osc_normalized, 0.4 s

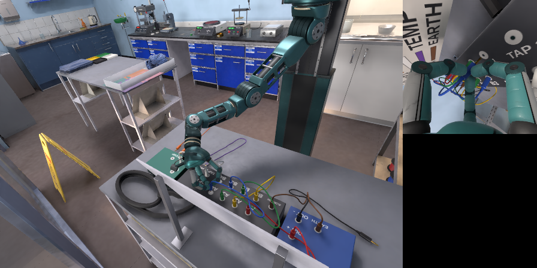R 698 -82 914, 21 62 -76, -96 -3 -29, 10, tips 0 -14 137, 10 6 135, -12 7 136. Base. Camera 1043 224 1503, -59 -54 -60, -59 79 -12

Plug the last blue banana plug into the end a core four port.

[-0.002, -0.002, -0.023, 0.000, 0.000, 0.000, 1.00, 0.000, 0.000, 0.000, 0.000, 0.000, 0.000, 0.000, 0.000, 0.000, 0.000, 0.000, 0.000]
